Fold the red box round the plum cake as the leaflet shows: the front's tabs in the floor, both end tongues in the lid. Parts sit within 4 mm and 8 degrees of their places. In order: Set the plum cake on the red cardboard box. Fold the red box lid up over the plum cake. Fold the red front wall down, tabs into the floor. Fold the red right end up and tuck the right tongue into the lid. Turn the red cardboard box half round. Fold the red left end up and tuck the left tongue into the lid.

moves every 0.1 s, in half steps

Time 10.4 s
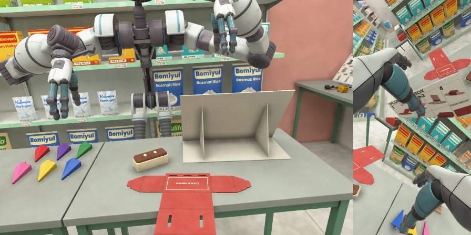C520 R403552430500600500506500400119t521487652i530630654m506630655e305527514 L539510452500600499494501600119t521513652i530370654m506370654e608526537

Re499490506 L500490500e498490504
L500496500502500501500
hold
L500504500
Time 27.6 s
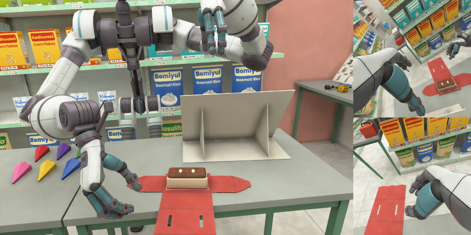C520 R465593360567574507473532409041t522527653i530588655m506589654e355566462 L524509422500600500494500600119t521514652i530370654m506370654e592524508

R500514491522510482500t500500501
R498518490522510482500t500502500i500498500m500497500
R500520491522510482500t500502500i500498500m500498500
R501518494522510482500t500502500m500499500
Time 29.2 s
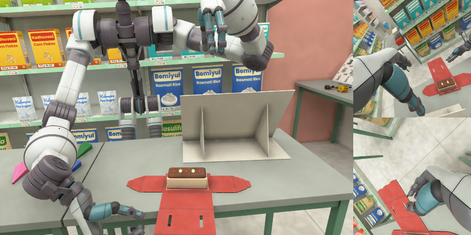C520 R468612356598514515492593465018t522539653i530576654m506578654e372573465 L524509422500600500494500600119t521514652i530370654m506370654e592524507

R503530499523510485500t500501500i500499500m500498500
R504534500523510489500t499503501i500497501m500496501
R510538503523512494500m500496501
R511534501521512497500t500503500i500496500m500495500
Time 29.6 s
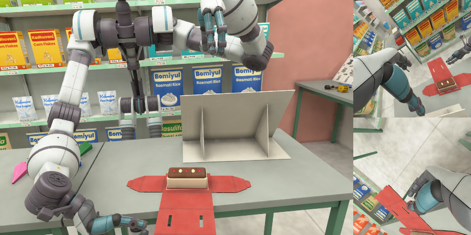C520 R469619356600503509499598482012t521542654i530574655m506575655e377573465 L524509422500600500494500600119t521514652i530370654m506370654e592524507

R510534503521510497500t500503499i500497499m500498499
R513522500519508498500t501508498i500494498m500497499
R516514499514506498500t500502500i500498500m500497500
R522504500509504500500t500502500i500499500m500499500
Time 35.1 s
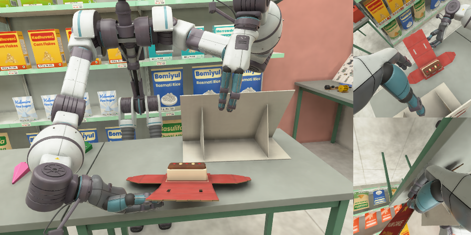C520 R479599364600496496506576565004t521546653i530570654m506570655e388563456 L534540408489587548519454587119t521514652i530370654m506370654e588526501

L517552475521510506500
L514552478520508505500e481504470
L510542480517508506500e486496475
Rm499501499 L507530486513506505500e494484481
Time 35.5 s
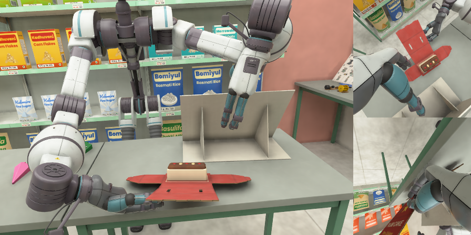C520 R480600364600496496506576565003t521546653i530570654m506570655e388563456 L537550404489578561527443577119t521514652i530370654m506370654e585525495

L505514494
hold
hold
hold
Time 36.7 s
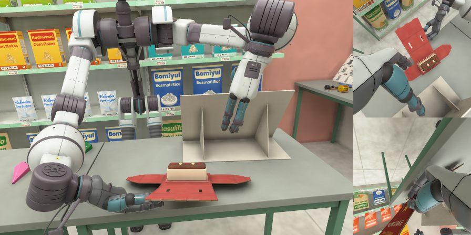C520 R479600364600496496506576565003t521546653i530570654m506570654e388563456 L537551404489577563528442576119t521514652i530370654m506370654e589508495

Re505502503 Le509452505
Le507454504
Le507456504
Le505454503
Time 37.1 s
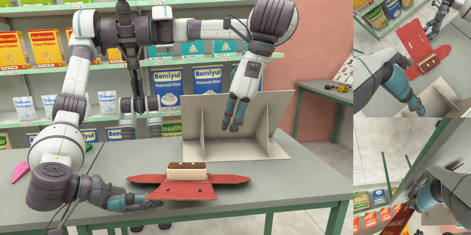C520 R480599364600496496506576565003t521546653i530570654m506570654e389563456 L537551404489577563528442577119t521514652i530370654m506370654e591498496

L500502500500500500500e504456502
Rm500501500 L500498500e502454501
Le500454500
Le498454499
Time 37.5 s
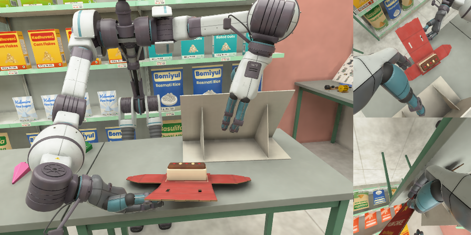C520 R479599364600496496506576565004t521546653i530570654m506570654e389563456 L537551404489577563528442576119t521514652i530370654m506370654e591488496

Le496456498
Le496456498
Le495454497
Le493454496
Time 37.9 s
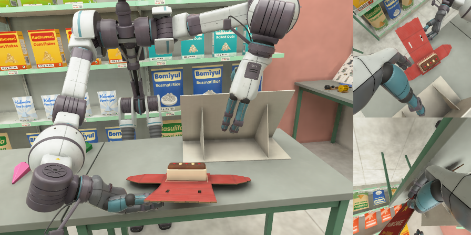C520 R479600364600497496505576565004t521546653i530570654m506571654e389564456 L537551404489577563528442576119t521514652i530370654m506370654e590479495

Rm499500501e502494501 Le490450497
Le488452496
Le487452495
Re499502502 Le486454493
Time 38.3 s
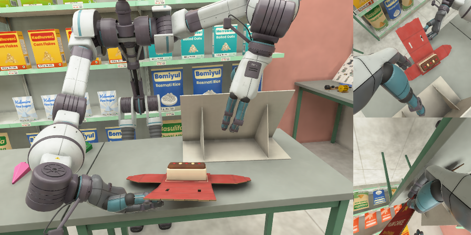C520 R479599364600496496506576565004t521546653i530570654m505570655e389562456 L537551404489577563528442576119t521514652i530370654m506370654e588468494

Le482450491
Rm501499499e500504500 Le479452492
Le477446493
Le474450489
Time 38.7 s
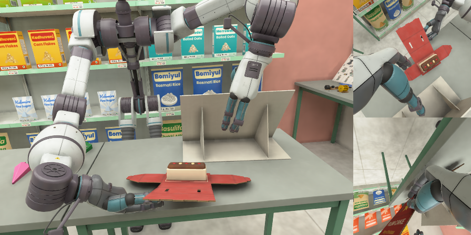C520 R480600364600496496505576565003t521546653i530570654m506570654e389563456 L537551404489577563528442576119t521514652i530370654m506370654e583457492

Le472452488
Re500498500 Le476458490
hold
hold
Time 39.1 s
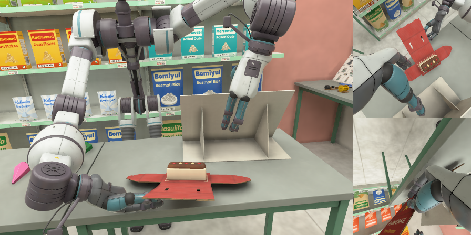C520 R479599364600496496506576565003t521546653i530570654m506570654e389563456 L537551404489577563528442577119t521514652i530370654m506370654e579449490

hold
Rm500501500
hold
L500502500
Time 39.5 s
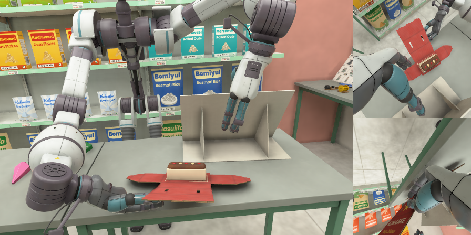C520 R480600364600496496506576565004t521546653i530570654m506570654e389563456 L537551404489577563528442576119t521514652i530370654m506370654e579450490

L499514502e507516499
Rm499500500e500500500 L498526504e513532500
L499536502e518544500
L498546504e518548500
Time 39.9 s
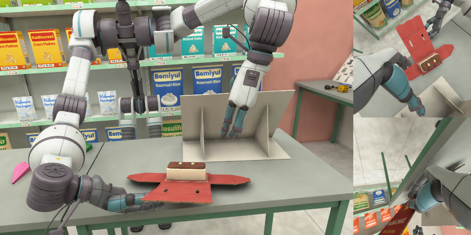C520 R479600364600497496505576565004t521546653i530570654m505571654e389563456 L537558404489577563528442576119t521514652i530370654m506370654e581456490

L497544501e516546499
Rm500499500e500496500 L496550503e514550498
L498558504e516560499
Rm501499500 L499556502e517564502
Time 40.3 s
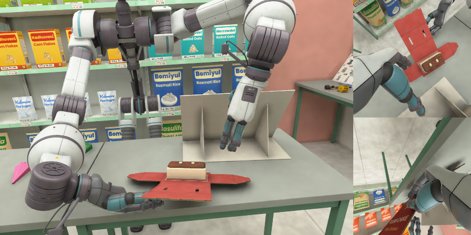C520 R479599364600496496506576565004t521546653i530570654m505570655e389563456 L536568405489577563528442576119t521514652i530370654m506370654e584466490

L499564506e516568504
L497556505e513560505
Rm500499500 L496556504e508554502
L496558507e506552501
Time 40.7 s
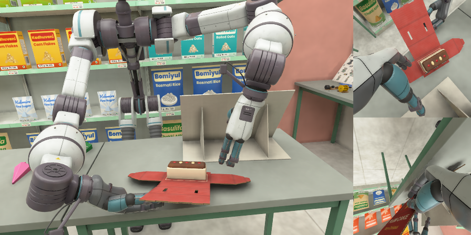C520 R479600364600497496505576565003t521546653i530570654m506570655e389563456 L536581406489577563528441576119t521514652i530370654m506370654e587480490

L496546503
L497542505
L498536504
L499528502
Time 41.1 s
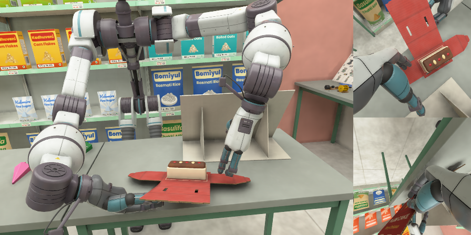C520 R480600364600496496506576565003t521546653i530570654m506570655e389563456 L535590406489577563528442576119t521514652i530370654m506370654e587486489

L499516502
L500506500
hold
hold
Le499492497
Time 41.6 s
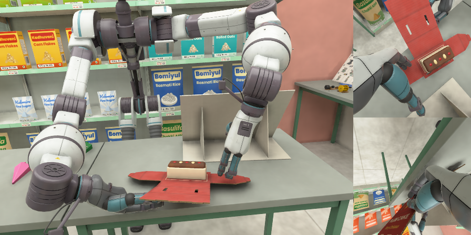C520 R480600364600496496506576565003t521546653i530570654m506570655e389563456 L535591406489577563528442576119t521514652i530370654m506370654e587487489

Rm500500499e500500500 Le493478492
Le487464487
Le482456482
L499502502e480460481
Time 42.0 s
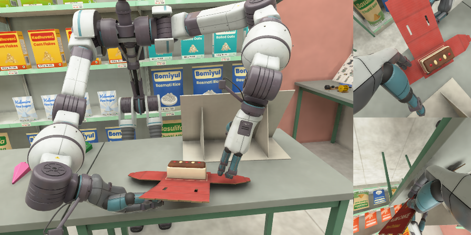C520 R480599364600496496506576565003t521546653i530570654m506570654e389563456 L535591406489577563528442577119t521514652i530370654m506370654e584480486

Re499506502 Le480460481
Le479456480
Le479466480
Rm499501501
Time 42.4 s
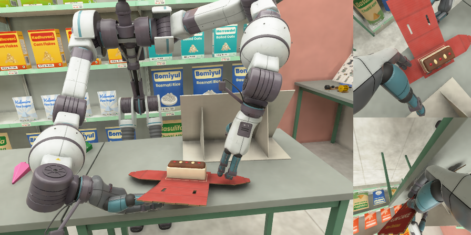C520 R479600364600497496505576565003t521546653i530570654m506570654e389564456 L535592407489577563528442576119t521514652i530370654m506370654e580472482

hold
hold
hold
hold
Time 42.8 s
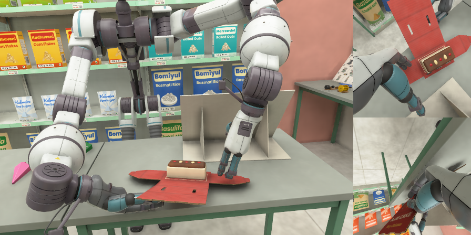C520 R480600364600496496506576565004t521546653i530570654m505571655e389563456 L535591406489577563528442576119t521514652i530370654m506370654e579471482

Rm501499500
L499504502
L500508504
L501512507e508514506
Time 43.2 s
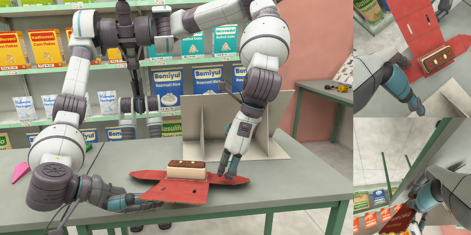C520 R479600364600496496506576565004t521546653i530570654m506571655e389563456 L535592407489577563528442576119t521514652i530370654m506370654e579472482

L499510506
L500510504e510518507
L500510504
L499514506e508520506
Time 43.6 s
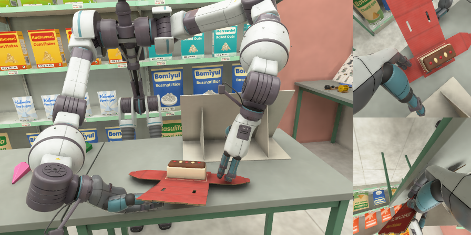C520 R479600364600497496505576565003t521546653i530570654m506570655e389564456 L535595408489577563528442576119t521514652i530370654m506370654e581475483

L501510503
Rm500499499 L503512504e506520505
L501514503
L500510500e506518505
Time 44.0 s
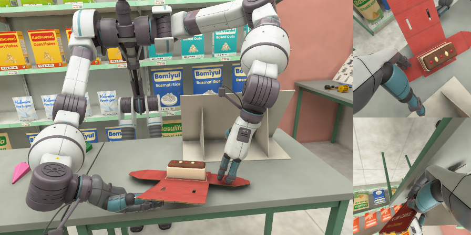C520 R480599364600496496506576565003t521546653i530570654m506570654e389562456 L535597409489577563528442576119t521514652i530370654m506370655e583479484

L497512501
L499512502e505520503
L500510500
L501514503m500498500e505520503
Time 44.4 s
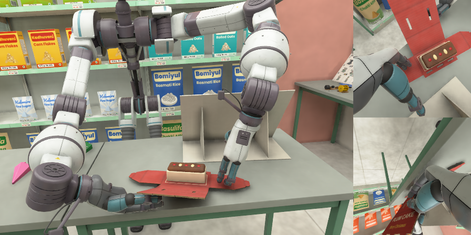C520 R480600364600497496505576565003t521546653i530570654m506570654e389563456 L535599409489577562528442577119t521514652i530370654m506371654e584483485

L500512500m500498500
Rm499500500 L502512501e503520504
L501508498m500498500
L502510501
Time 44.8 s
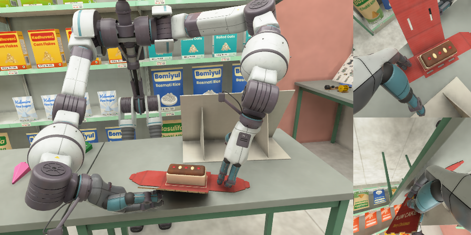C520 R479599364600496496506576565003t521546653i530570654m505570654e389562456 L535601408489578562528442577119t521514652i530370654m507372655e584486486

Rm500499500 Lm499497500
L500500500500500500500
R501498498 L499500502m498495500
Lm499494499
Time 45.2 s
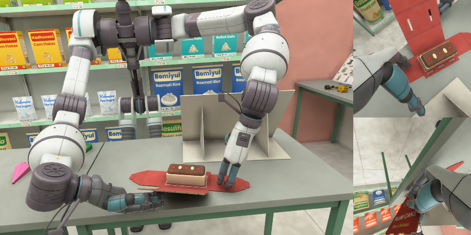C520 R479600364600496496506576565003t521546653i530570654m505570654e389563456 L535601408489578561528443577119t521514652i530370654m506371655e585486486

hold
Rm501500500
Lm499494499
hold
L501504503503500499500
L501506503m500494499
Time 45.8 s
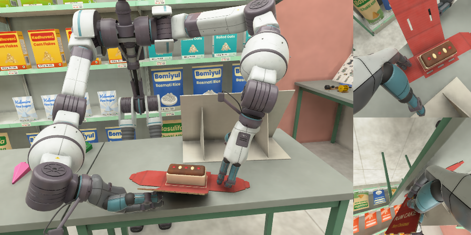C520 R479599364600496496506576565003t521546653i530570654m506570654e389563456 L535601409489578562528443577119t521514652i530370654m505370654e585486486

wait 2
Rm499500500 L501508503
hold
Lm499493499
hold
Rm500501500
Lm499492499
hold
L502508501
L502510501
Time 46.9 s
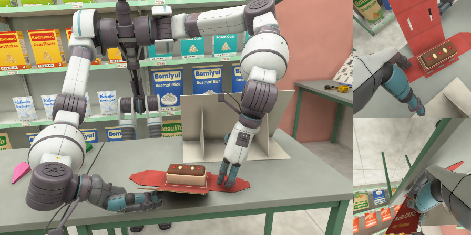C520 R479599364600496496506576565004t521546653i530570654m505571654e389563456 L535601408489578561527443578119t521514652i530370654m506371654e585486486

L501512503m499491499
L501512503
Rm501500501
L501512503m499489499
hold
Lm499488499
Lm499487499
hold
Rm499500499 Lm498486499
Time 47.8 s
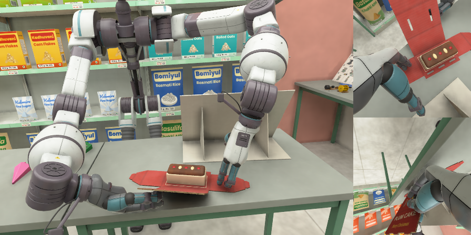C520 R479599364600496496506576565003t521546653i530570654m506570655e389563456 L535601408489579561527444578119t521514652i530370654m506372655e585486486

Re489492495 L503514504m498486498
Re474484489 Lm498485498
Re467480486 L501514503506500501500
Re467480486 Lm498484497
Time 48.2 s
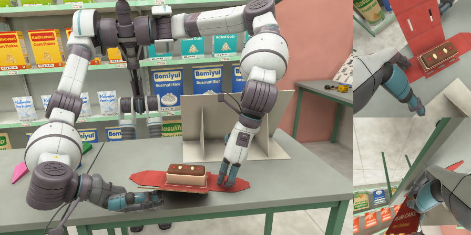C520 R480599364600496496506576565004t521546653i530570654m506570654e385560454 L535601408489579561528444578119t521514652i530370654m506372655e585486486

Re468478484
Re471476483 Lm498483497
Re473474482 Lm498482497
Re476470481 Lm498482496
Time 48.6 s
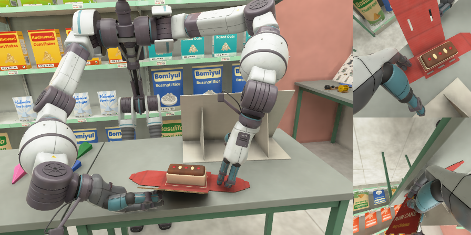C520 R480599364600496495506576565003t521546653i530570654m506570654e379555451 L535601408489579560527444578119t521514652i530370654m506372655e585486486

Rm500499501e478470482 Lm498481496
Re482468482
Re484468483 Lm498481496
Re487466482
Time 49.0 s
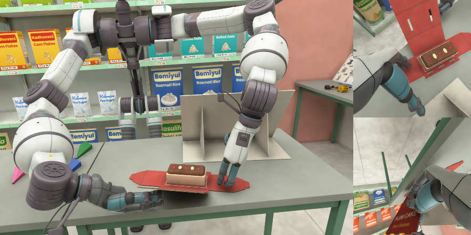C520 R479599364600496495506576565003t521546653i530570654m506570655e374548447 L535601408489579561527444578119t521514652i530370654m506372655e585486486

Re488466483 L501514503m498480496
Re491464482
Rm500500499e493464483
Re496464482 Lm499480495
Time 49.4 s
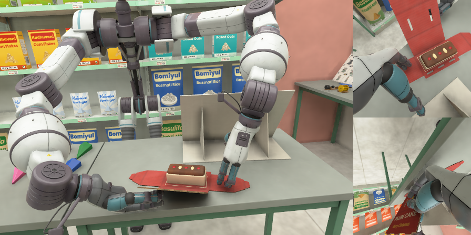C520 R479599364600496495506576565003t521546653i530570654m506570655e372541444 L535601408489579561527444578119t521514652i530370654m506371655e585486486

Rm500500499e499464484 Lm499479495
Re501464485
Rm501501500e503464486 L502512501
Re505466485
